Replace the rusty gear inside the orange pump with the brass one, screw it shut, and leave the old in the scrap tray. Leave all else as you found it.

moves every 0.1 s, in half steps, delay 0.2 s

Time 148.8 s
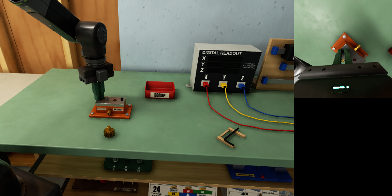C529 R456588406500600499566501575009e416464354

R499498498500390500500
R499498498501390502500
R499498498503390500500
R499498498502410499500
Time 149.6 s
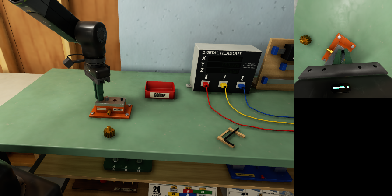C529 R456588407500600500440500580009e416464354

R499496498500500500500
R499494498
hold
hold
R499498498500500500507
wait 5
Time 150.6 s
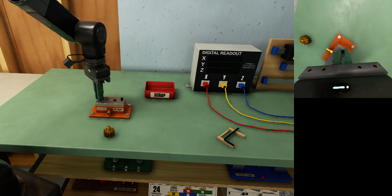C529 R456588407501600500440500580009e416464354

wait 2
R499500498500526500500
R499500498500574500500
R499500498500608500500
R500498497500618500500
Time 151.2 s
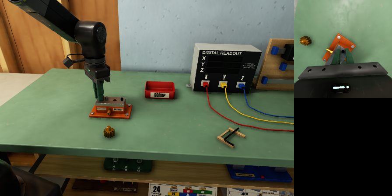C529 R455588407500600500446500584016e416464353

R500498497500618500500
R500500500500618500500
R498500501500618500500
R499500498498618501500
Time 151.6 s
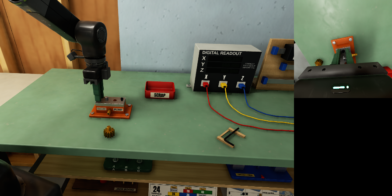C529 R456588406500600499528500596016e416464353

R499498498498618501500
R500498500500618500500
R499500498499618498500
R499500498500618500500
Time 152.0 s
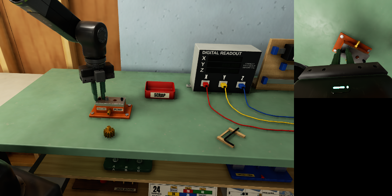C529 R456588406499600499593501538016e416464354

R497498500500618500500
R499498498500618500500
R500500500500590500500
R500500500500544500500
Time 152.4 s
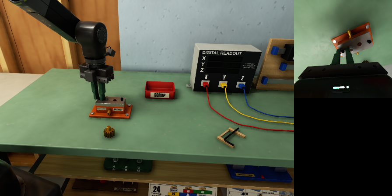C529 R455588406499600500587501451016e416464353

hold
R500498497
hold
hold
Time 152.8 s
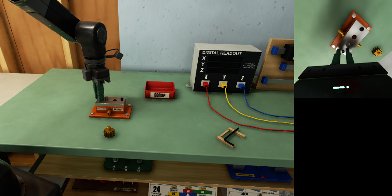C529 R455588406499600500560501420016e416464353

hold
R499500498500500500497
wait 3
R499498498500500500497
hold
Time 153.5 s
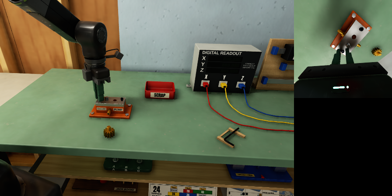C529 R455588406499600500560501420013e416464353

R499498498500500500497
hold
hold
hold
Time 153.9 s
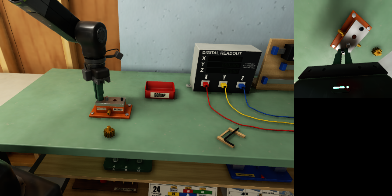C529 R455588406499600500560501420009e416464353

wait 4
R500498500500474500500
R499498498500430500500
R499498498500400500500
R499498498500392500500
R499498498501390502500
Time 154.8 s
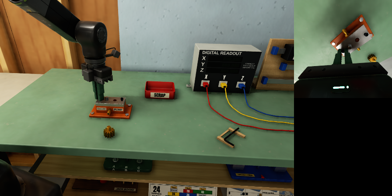C529 R455588406499600500584501445009e416464353

R500498500501390502500
R500498500502390499500
R500498500502390499500
R499498498500390500500
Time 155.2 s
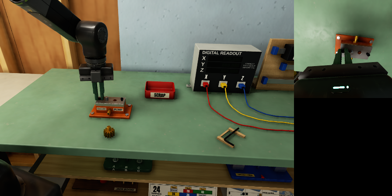C529 R456588406499600499597501525009e416464354

R499498498500390500500
R499498498502390499500
R499498498502390499500
R499500498500390500500
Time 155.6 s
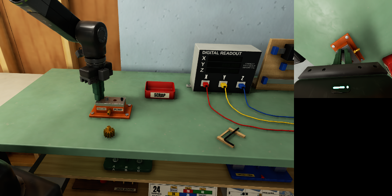C529 R456588406500600499546501589009e416464354

R499500498500390500500
R499498498500390500500
R499498498500414500500
R499498498500458500500
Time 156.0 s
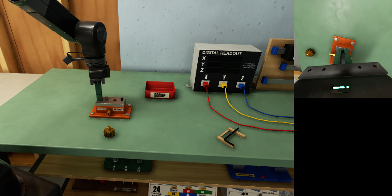C529 R456588407501600500465501594009e416464354

hold
hold
R499496498500500500500
hold
hold
R499498498500500500508
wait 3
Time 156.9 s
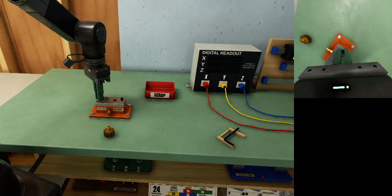C529 R456588407501600500439501580009e416464353

hold
hold
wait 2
R499500498500522500500
R499500498500570500500
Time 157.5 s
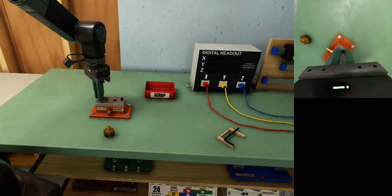C529 R455588407501600500439501580017e416464353

R499500498500606500500
R500500497500616500500
R499498498500618500500
R499498498500618500500
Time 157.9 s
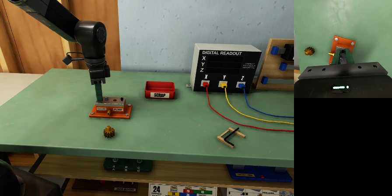C529 R456588407500600499481501598017e416464354

R499500498500618500500
R500500500498618501500
R500498500498618501500
R499498498500618500500
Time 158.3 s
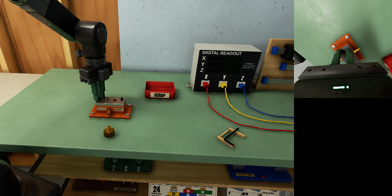C529 R456588406500600499565501576017e416464353

R498500497500618500500
R499500498500618500500
R498500501500618500500
R498498501498618501500
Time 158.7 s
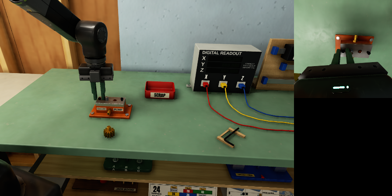C529 R455588406498600500600502497017e416464353

R500498500498596501500
R502500499500548500500
R500500497
hold
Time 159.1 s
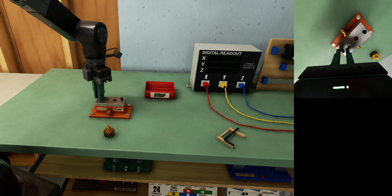C529 R455588406498600500565501424017e416464353

R499498498500500500500
hold
hold
R499500498500500500497
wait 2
R499498498
